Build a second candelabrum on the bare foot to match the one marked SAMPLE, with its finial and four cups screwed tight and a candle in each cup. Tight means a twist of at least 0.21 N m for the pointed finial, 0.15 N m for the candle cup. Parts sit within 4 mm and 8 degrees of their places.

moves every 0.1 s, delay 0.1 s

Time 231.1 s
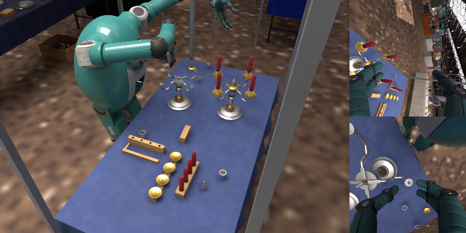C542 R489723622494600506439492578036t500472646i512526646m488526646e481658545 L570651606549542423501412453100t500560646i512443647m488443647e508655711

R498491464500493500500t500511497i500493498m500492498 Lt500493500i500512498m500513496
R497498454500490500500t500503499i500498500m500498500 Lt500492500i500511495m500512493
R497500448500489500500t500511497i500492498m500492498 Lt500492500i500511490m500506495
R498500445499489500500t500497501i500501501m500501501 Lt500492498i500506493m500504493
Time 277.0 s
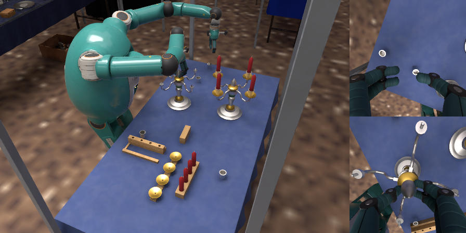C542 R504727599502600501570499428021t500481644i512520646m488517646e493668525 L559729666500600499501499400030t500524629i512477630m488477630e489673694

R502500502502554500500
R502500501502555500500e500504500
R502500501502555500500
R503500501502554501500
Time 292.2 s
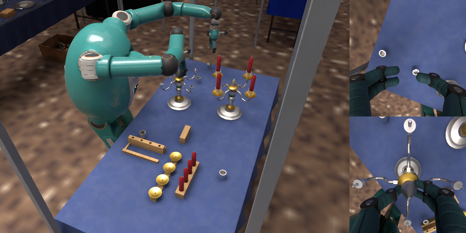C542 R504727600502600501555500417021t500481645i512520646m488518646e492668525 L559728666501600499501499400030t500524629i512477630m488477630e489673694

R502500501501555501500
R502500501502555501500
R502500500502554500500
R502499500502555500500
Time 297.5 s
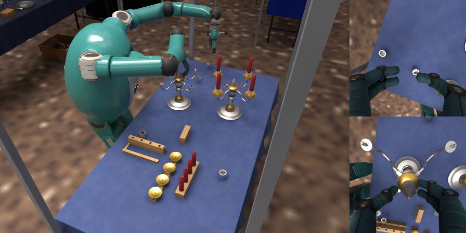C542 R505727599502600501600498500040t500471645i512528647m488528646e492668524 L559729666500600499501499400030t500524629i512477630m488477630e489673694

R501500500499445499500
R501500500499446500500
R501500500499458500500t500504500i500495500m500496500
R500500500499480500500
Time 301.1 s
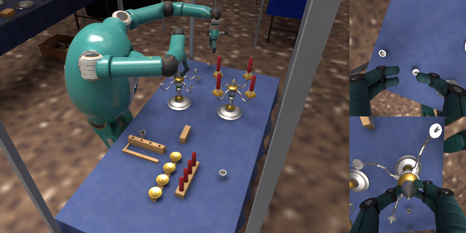C542 R506728599501600501417500556021t500481644i512520646m488518646e492669525 L559729666500600499501499400030t500524629i512477630m488477630e489673694

R499500499500543500500i500475489m500478491
R499500499500521500500
hold
hold
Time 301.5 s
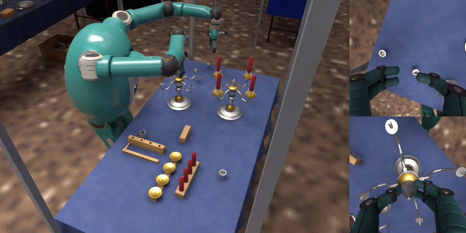C542 R506728599502600501462500593021t500481644i512520646m488518646e492669525 L559729666500600499501499400030t500524629i512477630m488477630e489673694

Rt500522490i500480493m500483494
Rt500508497i500493498m500494498
Rt500499500i500501500m500501500
Rt500498500i500502500m500502500
Rt500497500i500503500m500503500
Rt500496500i500503500m500503500
Rt500493501i500506500m500507500
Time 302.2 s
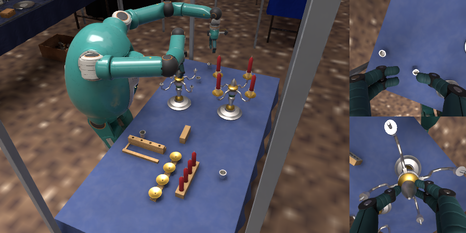C542 R505728599502600501463500593027t500478644i512523646m488521646e492669524 L559729666500600499501499400030t500524629i512477630m488477630e489673694

Ri500504500m500507500
Ri500503500m500505500
Rm500502500
R501500501500496500500
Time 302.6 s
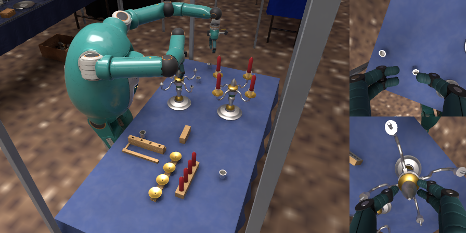C542 R505728599502600501462500593038t500472645i512527646m488528646e492669524 L559729666500600499501499400030t500524629i512477630m488477630e489673694

R501500501499478500500
R501500501499459499500
R500500501499449499500
R500500501499448500500
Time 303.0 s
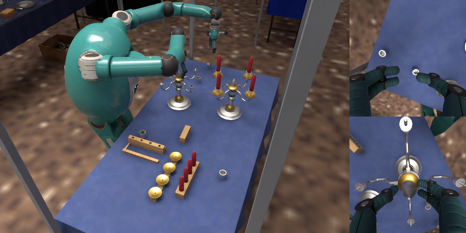C542 R506728599502600501435501576039t500472645i512528646m488528646e492669525 L559729666500600499501499400030t500524629i512477630m488477630e489673694

R500500501499448500500
R500500501499448499500
R500500501499448499500
R500500501499447500500
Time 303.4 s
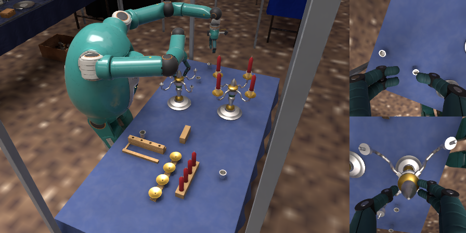C542 R506728599502600501400502508039t500472645i512528646m488528646e492669525 L559729666500600499501499400030t500524629i512477630m488477630e489673694

R499500501499447500500
R499500501499448499500
R499500501499448499500
R499500500499447499500
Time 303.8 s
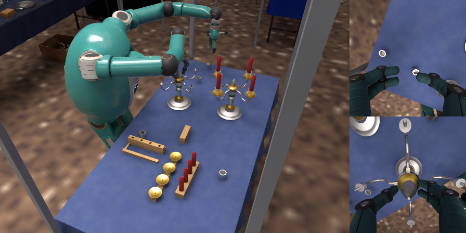C542 R506728600502600501424502435039t500472645i512528646m488528646e492669526 L559729666500600499501499400030t500524629i512477630m488477630e489673694

R499500499499448500500
R499500499499448500500
R499500499499447499500
R499500500499448499500
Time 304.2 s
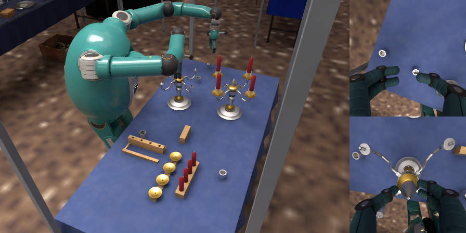C542 R505728600502600501493501400039t500472645i512528646m488528646e492668525 L559729666500600499501499400030t500524629i512477630m488477630e489673694

R499500499499448500500
R499500499499451500500t500504500i500496500m500496500
R499500499499470500500t500505500i500495500m500495500
R500500500500490500500t500505500
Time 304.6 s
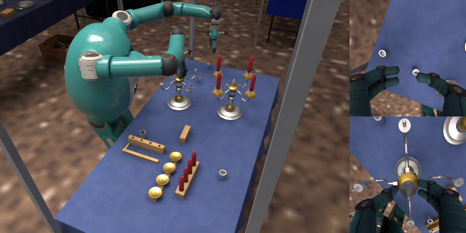C542 R505728600502600501564500423039t500472645i512527646m488528646e492668525 L559729666500600499501499400030t500524629i512477630m488477630e489673694

Rt500505500i500495500m500495500
R500500500500501500500t500505500i500495500m500495500
Rt500505500m500495500
R499500501500501500500t500499500i500501500m500495500
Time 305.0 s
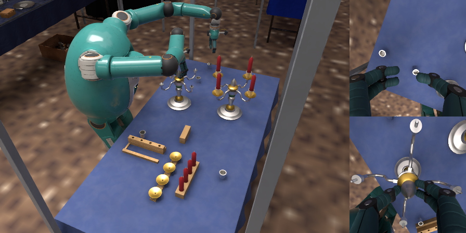C542 R505728599502600501570499429027t500478645i512522647m488522646e492668525 L559729666500600499501499400030t500524629i512477630m488477630e489673694

R500500501500502500500t500501500i500499500m500499500
R500500500500505500500t500513495i500489497m500491497
R500500501501522500500t500525489i500480493m500482493
R501501501501541500500
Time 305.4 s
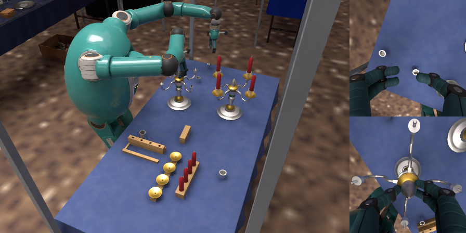C542 R504728600502600501568499426025t500479646i512522647m488520647e492668525 L559729666500600499501499400030t500524629i512477630m488477630e489673694

R501500501501549500500i500481493m500482493
R501500500501551501500m500483494
R502500500501552501500
R502500500501552500500t500523490i500481493
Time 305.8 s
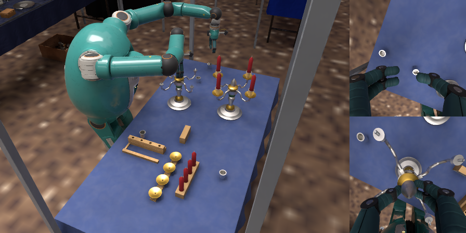C542 R505728600502600501507501400022t500481645i512521646m488519646e492668525 L559729666500600499501499400030t500524629i512477630m488477630e489673694

R502500500501552500500
R502500500501552500500t500525488i500479492m500481493e500504500
R502500500501552501500t500526487i500478491m500480492
R501500499502552501500
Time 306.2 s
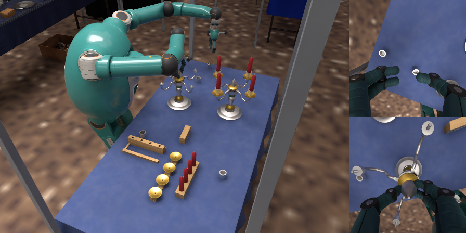C542 R505728600502600501435502424022t500481645i512521646m488519646e492669526 L559729666500600499501499400030t500524629i512477630m488477630e489673694

R501500499502552500500t500527486i500477491m500479491
R501500499501552500500t500529485i500476490m500478491
R501500498501552500500t500530484i500475490m500477490
R501500498501552500500
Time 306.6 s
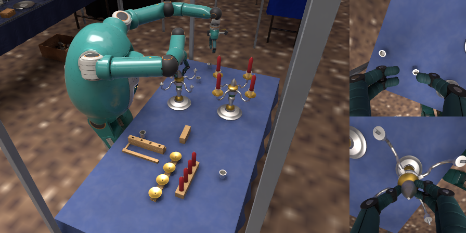C542 R506728600502600501400502492021t500481645i512520646m488518646e493669525 L559729666500600499501499400030t500524629i512477630m488477630e489673694

R500500498501552500500
R500499498501552501500
R500500498501551501500
R499500499501548500500
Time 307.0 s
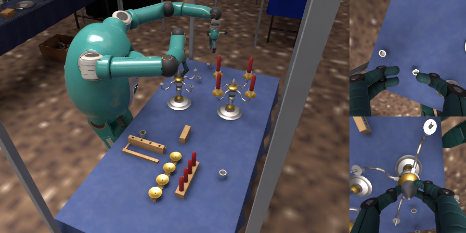C542 R506728599502600501423501564021t500481645i512520646m488519646e493669525 L559729666500600499501499400030t500524629i512477630m488477630e489673694

R499500499501531500500
hold
R500500500500502500500
hold
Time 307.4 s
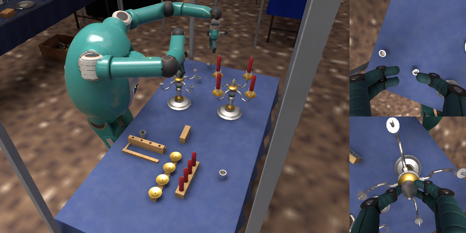C542 R506728599502600501460499591021t500481645i512521646m488519646e492670524 L559729666500600499501499400030t500524629i512477630m488477630e489673694

Rt500523489i500480493m500482493
Rt500508497i500493498m500494498
Rt500499500i500501500m500501500
Rt500498500i500502500m500502500
Rt500497500i500503500m500503500
Rt500496500i500504500m500504500
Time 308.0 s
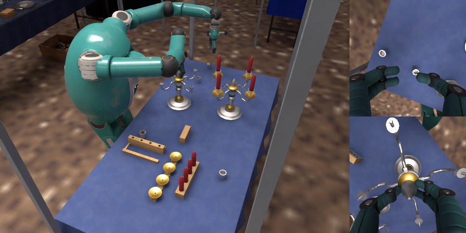C542 R506728599502600501460500592025t500479645i512523647m488520646e492670524 L559729666500600499501499400030t500524629i512477630m488477630e489673694

Rt500492500i500506500m500507500
Rt500494500i500504500
hold
hold
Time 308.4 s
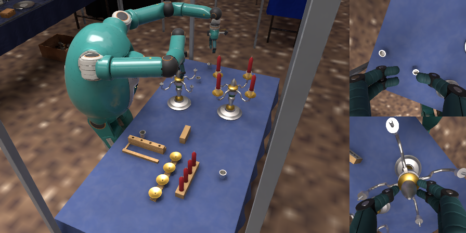C542 R506728599502600501460500592037t500472645i512528647m488526646e492670524 L559729666500600499501499400030t500524629i512477630m488477630e489673694

R500499500500496500500
R500500500499478500500
R500500501499459499500
R500500501499450499500
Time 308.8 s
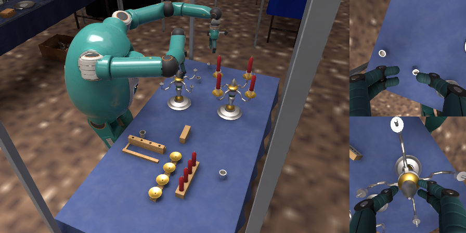C542 R506728599502600501448500585040t500471645i512528647m488528646e492669525 L559729666500600499501499400030t500524629i512477630m488477630e489673694

R500499501499449500500
R500500501499449500500
R500500502499448499500
R499500502499448499500
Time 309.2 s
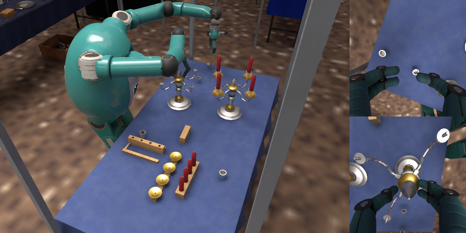C542 R506728599502600501403501526040t500471645i512528647m488528646e492669525 L559729666500600499501499400030t500524629i512477630m488477630e489673694

R499500501499448500500
R499500500499448500500
R499500500499448499500
R499500501499448499500
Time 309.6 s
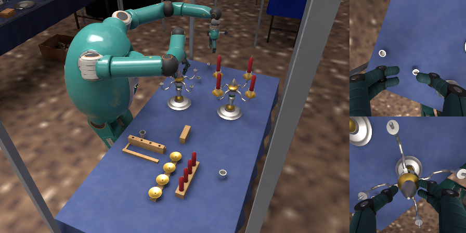C542 R505728600502600501413502451040t500471645i512528647m488528646e492669525 L559729666500600499501499400030t500524629i512477630m488477630e489673694

R499500501499448499500
R499500500499448500500
R499500499499452500500t500503500i500496500m500496500
R500500499499470500500t500504500i500495500
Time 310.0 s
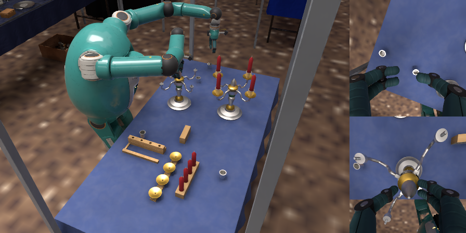C542 R505728600502600501464502407040t500471645i512528647m488528646e492669526 L559729666500600499501499400030t500524629i512477630m488477630e489673694

R500500500i500495500m500496500
Rt500504500i500495500m500496500
R500500500501501500500t500504500i500495500m500496500
R500500500501502500500i500495500m500496500
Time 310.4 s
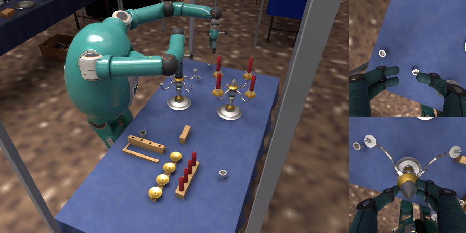C542 R505728600502600501499501400031t500476645i512523647m488524646e492669526 L559729666500600499501499400030t500524629i512477630m488477630e489673694

Rt500504501i500500499m500496501
R500500501500501500500t500499500m500496500
R500500501500504500500t500501500i500498500m500499500
R500500500500517500500t500511496i500488497m500491497
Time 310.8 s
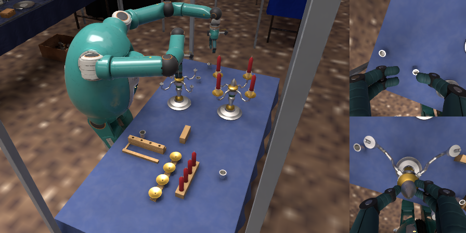C542 R505728600502600501497501400026t500478646i512523646m488521647e492669525 L559729666500600499501499400030t500524629i512477630m488477630e489673694

R501500500500530500500t500522491i500481494m500484493
R501500501501537500500t500519492i500483494m500485494
R500500501501536500500t500521491i500483494m500483494
R500500500501522500500t500523489i500480492m500481493
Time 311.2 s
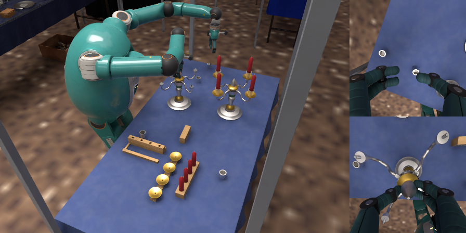C542 R505728600502600501460502408022t500480645i512520646m488519646e492669525 L559729666500600499501499400030t500524629i512477630m488477630e489673694

R500500500500508500500t500526487i500478491m500479492
Rt500529485i500475490m500478491
hold
R500500500500503500500
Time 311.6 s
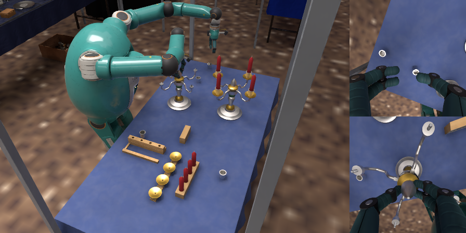C542 R505728600502600501443502418021t500481645i512519646m488518646e492669526 L559729666500600499501499400030t500524629i512477630m488477630e489673694

R501500500501515500500
R501500500501524500500
R501500500501518500500
R501500500500508500500
